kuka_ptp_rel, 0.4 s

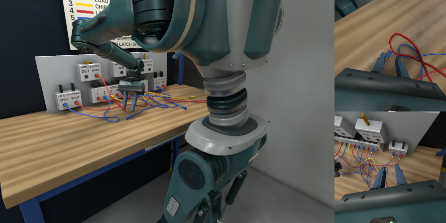R joints 40 62 -28 119 68 -80 15, 489 -277 236, 52 25 -82, 44 -90 0, 26. L joints 79 9 -110 75 95 -101 -163, 390 101 43, -37 46 -81, 78 62 0, 30. Torso joints 483. Base. Camera -289 499 345, 68 -63 -38, -67 -74 3

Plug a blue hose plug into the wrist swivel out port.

L: PTP_REL {A1 -2.22, A2 1.08, A3 -0.63, A4 0.43, A5 -1.98, A6 2.74, A7 0.34}
